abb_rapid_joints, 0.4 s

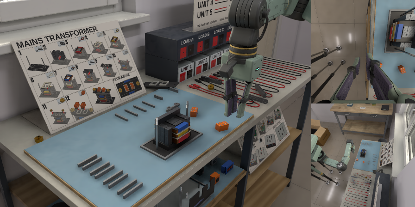R joints 28 103 -82 117 -75 92 9, 583 229 136, 0 0 -100, 99 -14 0, 16. Torso joints 581. Base. Camera 339 949 512, 51 -74 -44, -82 -57 0
MoveAbsJ [27.5,102.5,-81.7,117.0,-75.0,91.6,8.5], vmax, fine, tool0;
g_MoveTo 15.5;
Set_torso [580.8];
Set_base [0.0,0.0,0.0];

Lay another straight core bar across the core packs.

MoveAbsJ [35.3,101.0,-80.5,121.3,-76.1,89.6,9.0], vmax, fine, tool0;
g_MoveTo 55.5;
Set_base [-0.4,-0.1,0.0];
